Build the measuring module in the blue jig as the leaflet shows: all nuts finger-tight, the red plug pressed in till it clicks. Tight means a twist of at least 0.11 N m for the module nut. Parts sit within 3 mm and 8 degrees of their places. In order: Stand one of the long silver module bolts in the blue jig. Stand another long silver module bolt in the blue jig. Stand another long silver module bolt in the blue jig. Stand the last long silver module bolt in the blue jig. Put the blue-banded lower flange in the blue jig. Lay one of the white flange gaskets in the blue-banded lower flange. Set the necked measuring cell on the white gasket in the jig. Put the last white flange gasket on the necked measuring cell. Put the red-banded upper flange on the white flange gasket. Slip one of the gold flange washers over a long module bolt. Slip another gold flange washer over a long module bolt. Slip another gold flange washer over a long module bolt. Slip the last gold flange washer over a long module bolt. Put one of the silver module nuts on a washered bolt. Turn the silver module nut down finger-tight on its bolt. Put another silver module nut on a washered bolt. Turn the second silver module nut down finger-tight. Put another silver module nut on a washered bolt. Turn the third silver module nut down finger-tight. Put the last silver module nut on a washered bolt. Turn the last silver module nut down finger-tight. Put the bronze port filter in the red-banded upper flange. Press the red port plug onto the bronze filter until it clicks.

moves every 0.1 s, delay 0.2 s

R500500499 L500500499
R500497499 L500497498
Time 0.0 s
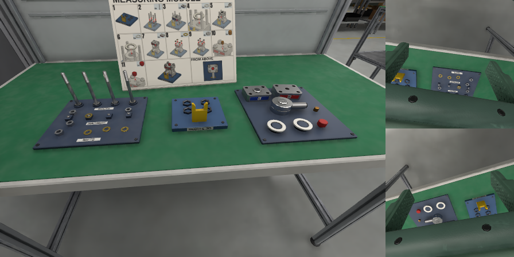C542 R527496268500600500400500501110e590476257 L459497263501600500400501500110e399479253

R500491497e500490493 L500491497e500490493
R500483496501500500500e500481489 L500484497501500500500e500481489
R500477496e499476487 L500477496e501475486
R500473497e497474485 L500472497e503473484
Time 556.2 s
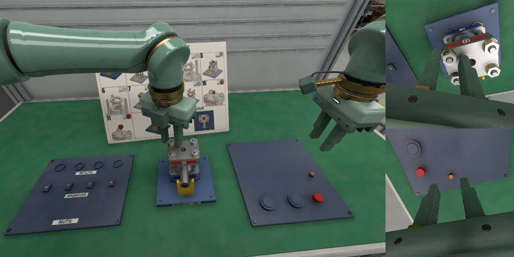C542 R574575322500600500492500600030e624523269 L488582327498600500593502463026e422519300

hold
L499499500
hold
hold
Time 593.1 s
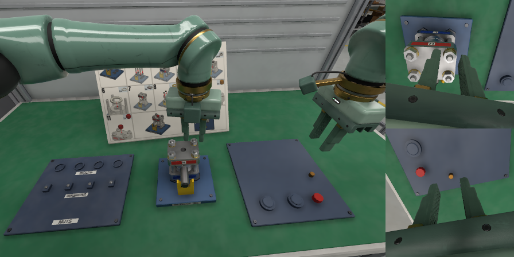C542 R574575322500600500492500600030e624523269 L502580329499600500599501489026e434519302

L500502499
L500503499
hold
L499501500
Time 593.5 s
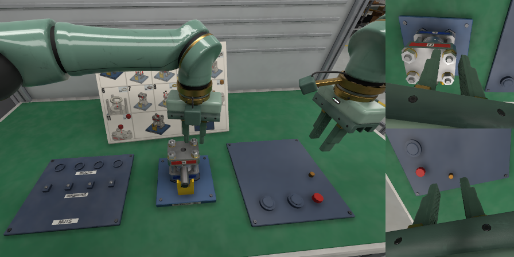C542 R574575322500600500492500600030e624523269 L502581329499600500599501489026e434520302

hold
hold
hold
L500499499500501500474
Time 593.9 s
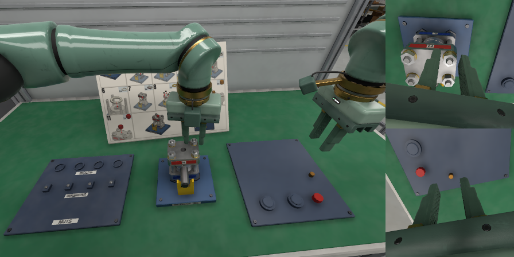C542 R574575322500600500492500600030e624523269 L502582329499600500599501489026e434521302

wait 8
L500499499
hold
hold
L500499499500501500500
L500499499500503500500
L500499499500504500500
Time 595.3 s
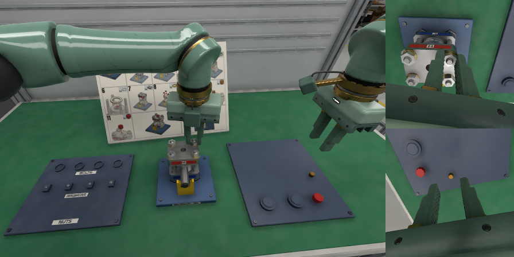C542 R574575322500600500492500600030e624523269 L502582329499600500599501488016e434521302

L500498499500504500500
L500499499500499500500
hold
hold
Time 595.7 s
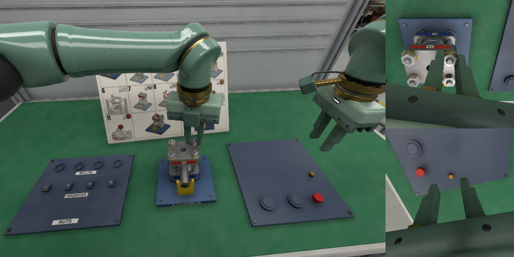C542 R574575322500600500492500600030e624523269 L502582329499600500599501485016e434521302

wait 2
L500499499500500500515
L500499499500500500511
hold
L500500500
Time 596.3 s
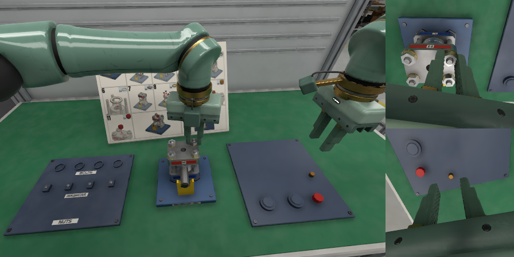C542 R574575322500600500492500600030e624523269 L502582329499600500599501487027e434521302

hold
L499498499
L499497499
L500497499
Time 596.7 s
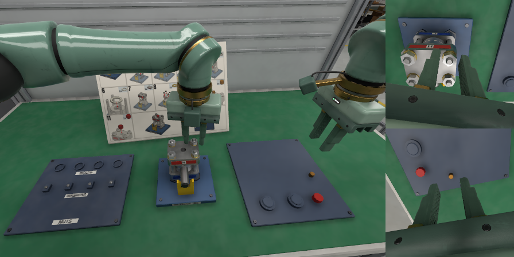C542 R574575322500600500492500600030e624523269 L502582329499600500599501487027e434521302

L500496500
L500493500
L499488500501500500505
L498481500
